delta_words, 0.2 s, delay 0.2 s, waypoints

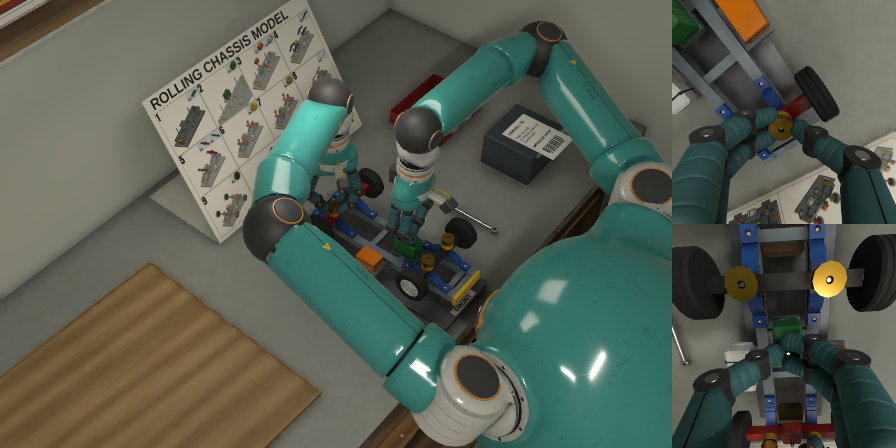R 114 1208 1074, 0 100 0, -62 0 -78, 0, tips 0 -9 144, 12 5 144, -12 5 144. L -20 1199 1134, 0 100 -1, -97 0 -23, 11, tips 0 14 145, 12 -14 146, -12 -14 146. Base. Camera 1315, -1 74 67, 100 1 0

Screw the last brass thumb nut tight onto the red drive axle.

R left 1 down 6 near 1 tipaway 0t500500501i500503502m500503502 L up 2 away 2 cw 48 close 11t500474486i500521490m500521490 B500500500
